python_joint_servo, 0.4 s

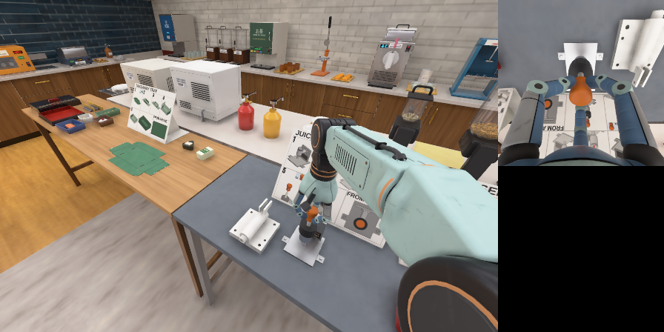R joints -44 35 59 -7 79 -25, 438 410 169, 0 0 -100, 36 93 0, 18, tips 0 -17 145, 14 9 145, -15 8 145. Torso joints 208. Base. Camera 39 271 622, 58 56 -59, 69 -72 0
arm.servo_j([-0.762, 0.610, 1.029, -0.123, 1.373, -0.429])
arm.gripper.move(0.018)
arm.move_thumb(0.000, -0.017, 0.145)
arm.move_index(0.014, 0.009, 0.145)
arm.move_middle(-0.015, 0.008, 0.145)
torso.move(0.208)
base.move(0.000, 0.000, 0.000)

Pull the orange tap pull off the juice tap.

arm.servo_j([-0.752, 0.597, 0.964, -0.120, 1.448, -0.448])
arm.gripper.move(0.003)
arm.move_thumb(0.000, -0.003, 0.138)
arm.move_index(-0.002, -0.002, 0.135)
arm.move_middle(0.002, -0.002, 0.135)
